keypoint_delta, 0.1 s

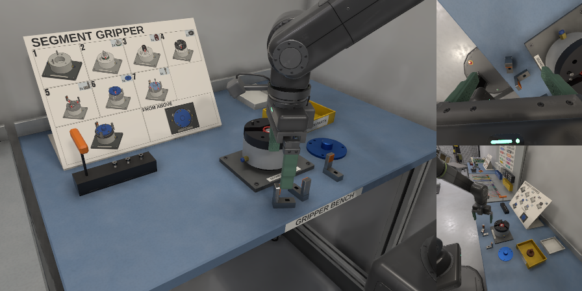R 117 357 544, 0 100 1, -4 -1 100, 110. Base. Camera 459, 1 51 86, 100 -1 0

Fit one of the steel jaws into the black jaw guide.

R501519499499500499499502499 B500500500
